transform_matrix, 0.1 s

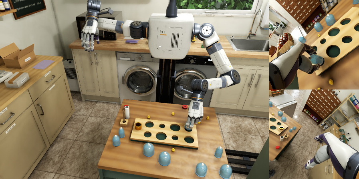R 378 -420 433, 0 0 -100, 100 0 0, 96, tips 15 -12 123, 21 106 124, 4 106 125, -13 107 122, -28 104 102. L 545 154 65, 0 0 -100, -99 14 0, 33, tips 17 -23 124, 24 -72 125, 6 -70 125, -10 -43 55, -22 -42 51. Base. Camera 1361 4 818, -82 -16 -55, -18 98 -2
right matrix: -0.001 1.000 0.000 0.378 1.000 0.001 0.000 -0.420 0.000 0.000 -1.000 0.433; gripper: 0.096; thumb: 0.015 -0.012 0.123; index: 0.021 0.106 0.124; middle: 0.004 0.106 0.125; ring: -0.013 0.107 0.122; little: -0.028 0.104 0.102
left matrix: -0.141 -0.990 0.005 0.545 -0.990 0.141 0.000 0.154 -0.001 -0.005 -1.000 0.065; gripper: 0.033; thumb: 0.017 -0.023 0.124; index: 0.024 -0.072 0.125; middle: 0.006 -0.070 0.125; ring: -0.010 -0.043 0.055; little: -0.022 -0.042 0.051
base: 0.000 0.000 0.000

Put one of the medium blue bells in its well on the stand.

right matrix: -0.001 1.000 0.000 0.379 1.000 0.001 0.000 -0.420 0.000 0.000 -1.000 0.433
left matrix: -0.141 -0.990 0.003 0.545 -0.990 0.141 0.018 0.154 -0.019 0.000 -1.000 0.064; gripper: 0.018; thumb: 0.019 -0.051 0.115; index: 0.022 -0.056 0.121; middle: 0.006 -0.059 0.121; ring: -0.011 -0.044 0.055
